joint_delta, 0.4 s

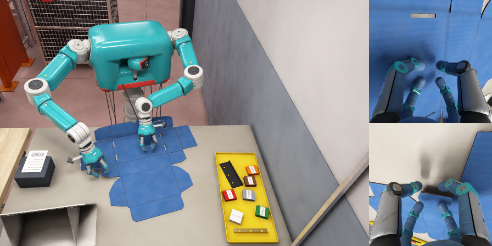R joints 72 55 -72 75 91 -61 -100, 602 -273 29, 26 25 -93, -69 72 0, 40, tips 0 -27 123, 26 0 123, 0 26 123, -27 0 123. L joints 86 14 -82 77 -121 74 128, 528 -39 21, 45 -3 -89, 67 68 31, 30, tips 0 22 123, 21 0 123, 0 -21 123, -22 0 123. Torso joints 431. Base. Camera 1393 -241 1061, -66 29 -70, 34 94 7

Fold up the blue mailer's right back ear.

R501486497492494502506501t500500500i500500500m500500500r500500500 L487491488488495488498535t500500501i528500505m500465503r500500500 T499
